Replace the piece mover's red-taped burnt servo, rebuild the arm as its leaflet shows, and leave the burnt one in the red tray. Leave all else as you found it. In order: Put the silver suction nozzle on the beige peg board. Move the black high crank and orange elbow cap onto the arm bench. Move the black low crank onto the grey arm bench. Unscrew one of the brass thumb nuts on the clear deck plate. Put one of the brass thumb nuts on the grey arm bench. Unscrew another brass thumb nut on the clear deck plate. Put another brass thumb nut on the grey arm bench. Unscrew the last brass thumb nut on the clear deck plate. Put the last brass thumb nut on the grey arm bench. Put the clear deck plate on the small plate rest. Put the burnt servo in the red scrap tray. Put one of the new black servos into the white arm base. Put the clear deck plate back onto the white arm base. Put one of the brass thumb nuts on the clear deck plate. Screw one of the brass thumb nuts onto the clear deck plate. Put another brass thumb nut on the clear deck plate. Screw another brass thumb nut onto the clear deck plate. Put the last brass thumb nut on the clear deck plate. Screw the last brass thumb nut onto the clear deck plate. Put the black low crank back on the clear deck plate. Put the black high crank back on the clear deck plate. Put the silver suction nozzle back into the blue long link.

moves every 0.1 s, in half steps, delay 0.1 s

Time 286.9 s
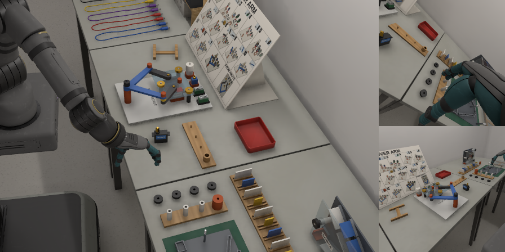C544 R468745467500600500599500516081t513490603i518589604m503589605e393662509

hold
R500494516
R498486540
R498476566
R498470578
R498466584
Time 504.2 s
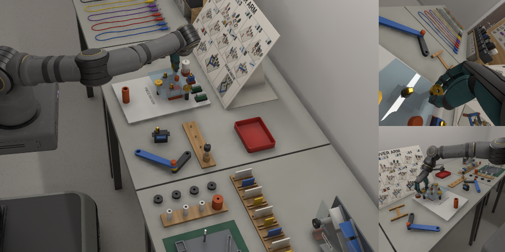C544 R491765592500600500477500597018t514522605i518554605m503551605e438711520

hold
hold
R500498498
Rt501512497i499492498m501497499
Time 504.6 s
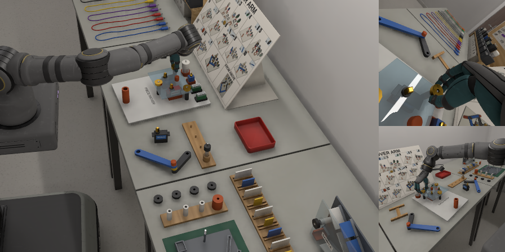C544 R491765592500600500476500597018t514522605i518554605m503551605e438712521

R500496498t500504499i500497499m500499499
R500494498500502500500t500499500i500501500m500501500
R500488498500516500500t500499500i500501500
R500482498500536500500t500498500i500502500m500502500
R502484498500566500500t500498500i500502500m500503500e480452444
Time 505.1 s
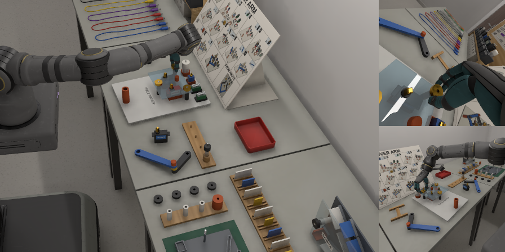C544 R491764592500600500479500598022t514520605i518555606m503552606e438711520

R500490498500594500500t500495500i500506500m500508500
R500496498500612500500t500494500i500507500m500510500
R498500498500622500500t500497500
R498502498500624500500t499499500
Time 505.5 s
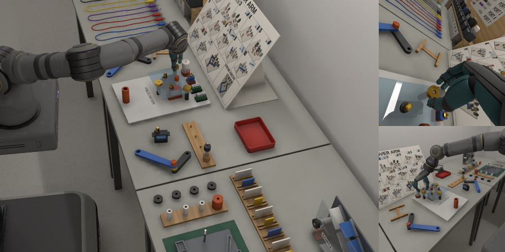C544 R491763592500600499526501597033t513515605i518561606m503561606e434702513

R498504498502624498500
R500500496502626498500e412374648
R502492496502626496500
R506486496504628496500
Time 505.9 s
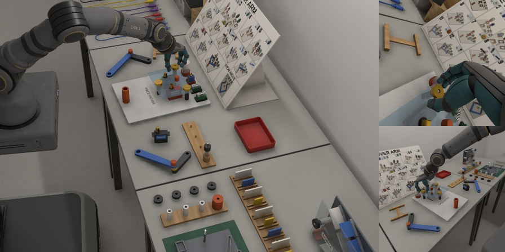C544 R490765592498600498579503561036t513515605i518563606m503563605e424680525

R506482498502628494500
R506484500502628494500
R504488500500628496500e486526588
R502496500498626496500
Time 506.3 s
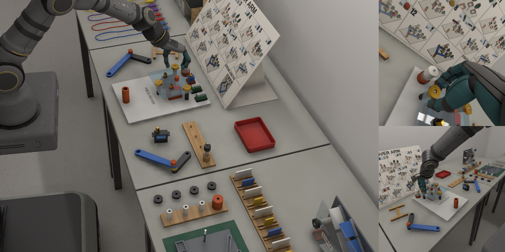C544 R491763591499600501600501499036t513515605i518563606m503563605e413673546

R500500500496624498500
R496504502496606500500
R494506504498584500500
R494512502498552500500
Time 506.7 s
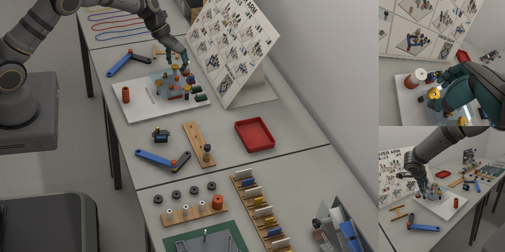C544 R492763592500600501581500441036t513515605i518563606m503563605e415680557

R496514500
R498512498
hold
hold
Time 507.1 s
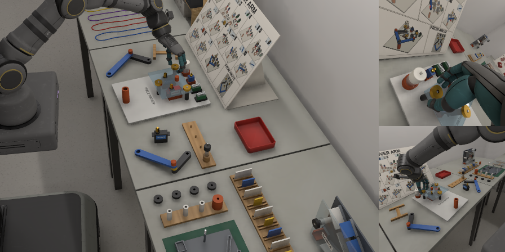C544 R491765592500600500570500428036t513515605i518563606m503563605e417686561

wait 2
Rt500507500i499494500m500494500
hold
Rt500507500i500494500
Rt500506500i500493500m500494500
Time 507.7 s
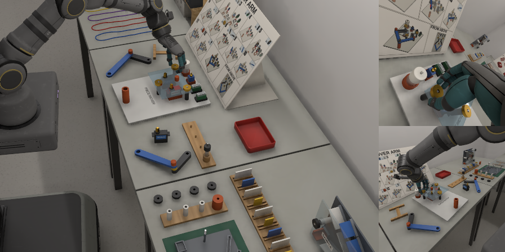C544 R491765592500600500570500428028t513519605i518559606m503559606e417686561

Rt500501500i500494500m500494500
Ri500493500m500494500
Rt500500499i500499499m500494499
Rt500504499i500496499m500499499
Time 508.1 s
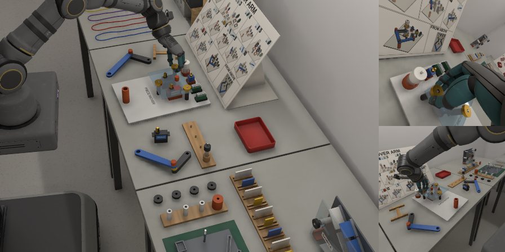C544 R491765592500600500570500428021t512520605i518555606m503553606e417686561

R500500500t501511498i500493498m500499499
Rt501516496i499489497m501497498
Rt501514497i499490497
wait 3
R500500498500492500500
R500500498500476500500
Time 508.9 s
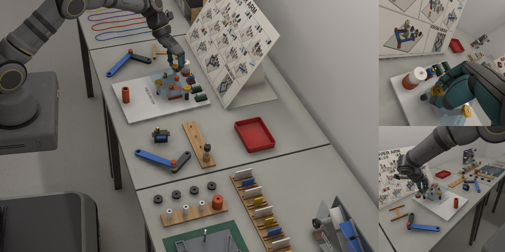C544 R491765592500600500570500428019t512522605i518554606m504552605e417686561

R502500498500452500500
R502500498500426500500
R502500498500408502500
R502500498500396502500t500514496i500490497
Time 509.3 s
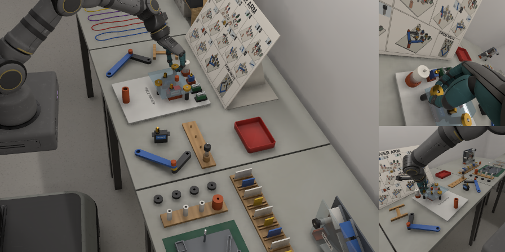C544 R491765592500600500585499448019t514521605i517554606m504552605e415682559

R500498498500392502500t499516495i500489496
R500498500502390500500t496517495i500488496m500497499
R500500498502390500500t494517495m500496499
R500500498502388500500t492516495
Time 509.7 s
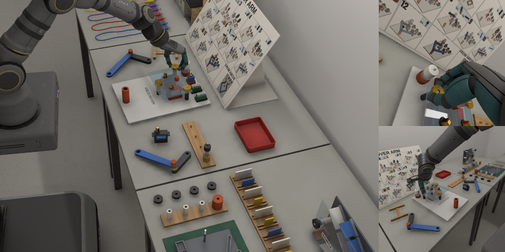C544 R491765592499600500600501509016t519524604i518552605m503552605e414674548

R500502496500388500500m501494498e558520370
R500502494500388500500t489513495
R502498492502390500500t488510497m501492497
R506496490502390500500t494510497m501493497
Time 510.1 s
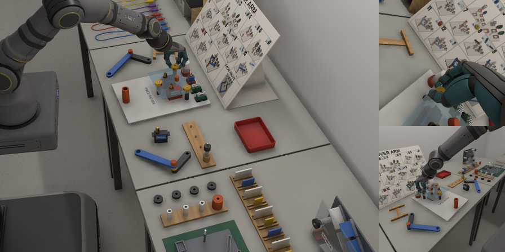C544 R490766593499600498582502557010t520530603i518549605m503554606e420676535

R508494488504390500500
R510492486504390500500t494508497
R508492486504390500500
R508494488504390502500i499493498
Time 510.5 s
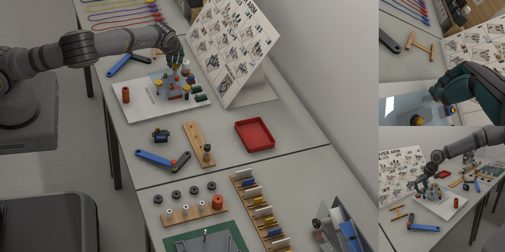C544 R490766593500600498538502592003t523534602i518547604m504552605e431693515

R506496490504398502500m500495498
R504498494504412504500
R502498496502436502500m500496499
Rt493504499i500495498
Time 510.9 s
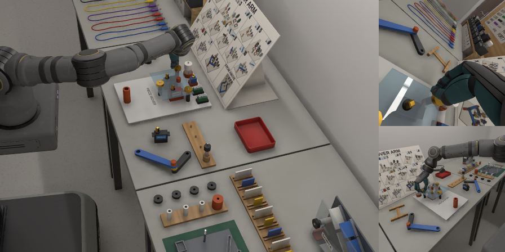C544 R490765592500600500487500599000t521536601i517544604m504548604e437709516

Rt493504499
Rm500498500
Rt493504499
Rt493505499i499494498m500497500
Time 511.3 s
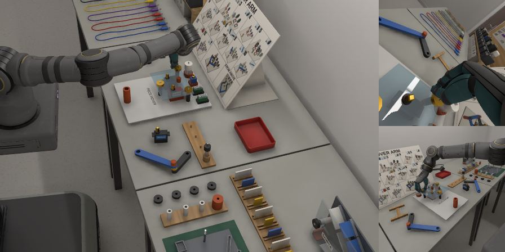C544 R490765592500600500476500597000t521537601i518544604m504547604e438712520

hold
R502500500500500500500m500497499
Rt493506498i500493498m500497499
hold
R502500498m500497499
Rt494505498i500494498m500498499
Rt493496501i500503500m500505501
Rt492483502i500516501m500514501
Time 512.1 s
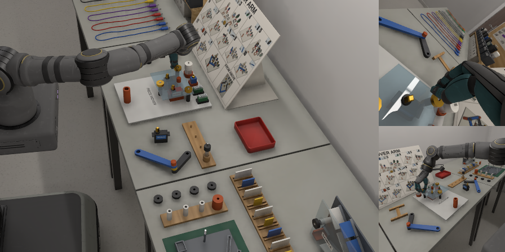C544 R490765592501600500476500597000t521536602i517544605m504545604e438712520

Rt492477503i500521501m500518501
Rt491475502m500516500
Rt490473502
Rt488473501
